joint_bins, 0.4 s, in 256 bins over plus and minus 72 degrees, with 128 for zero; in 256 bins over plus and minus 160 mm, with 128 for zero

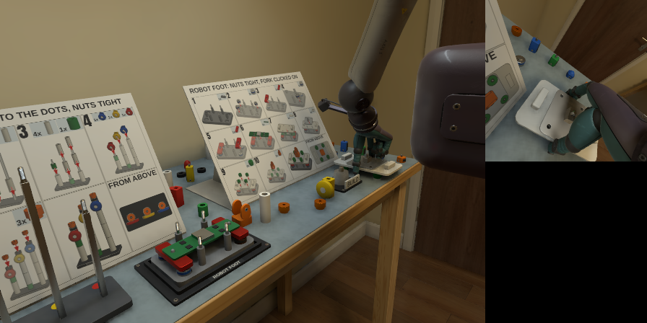R joints 47 72 12 84 75 -36 -39, 461 -415 20, 5 -3 -100, 1 -100 3, 90, tips 15 -3 125, 23 103 125, 6 99 125, -10 43 56, -22 42 51. Torso joints 866. Base. Camera 52 398 329, 71 -63 -31, -68 -73 -6

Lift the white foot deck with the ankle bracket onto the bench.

128 123 129 131 131 128 125 255 127 108 126 128 137 125 128 140 128 128 129 129 128 128 128 128 128 128 128
